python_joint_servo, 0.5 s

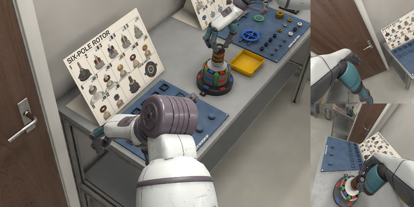R joints 136 77 -110 101 112 -56 -30, 682 -432 198, -1 0 -100, 68 73 -1, 28, tips 22 34 153, 35 81 155, 9 84 154. L joints 121 75 -59 122 -96 95 -135, 585 357 436, 0 0 -100, -100 0 0, 119, tips 21 14 152, 30 -130 154, 6 -130 154. Torso joints 452. Camera 219 851 1242, 36 -60 -72, -86 -51 0
right.servo_j([2.367, 1.351, -1.921, 1.766, 1.947, -0.972, -0.521])
right.gripper.move(0.028)
right.move_thumb(0.022, 0.034, 0.153)
right.move_index(0.035, 0.081, 0.155)
right.move_middle(0.009, 0.084, 0.154)
left.servo_j([2.118, 1.304, -1.021, 2.136, -1.680, 1.657, -2.353])
left.gripper.move(0.119)
left.move_thumb(0.021, 0.014, 0.152)
left.move_index(0.030, -0.130, 0.154)
left.move_middle(0.006, -0.130, 0.154)
torso.move(0.452)

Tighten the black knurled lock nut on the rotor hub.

right.servo_j([2.427, 1.398, -1.967, 1.986, 1.300, -0.981, 0.575])
right.gripper.move(0.013)
right.move_thumb(0.024, 0.062, 0.144)
right.move_index(0.032, 0.067, 0.151)
right.move_middle(0.009, 0.068, 0.148)
left.servo_j([2.112, 1.301, -1.015, 2.136, -1.683, 1.660, -2.351])
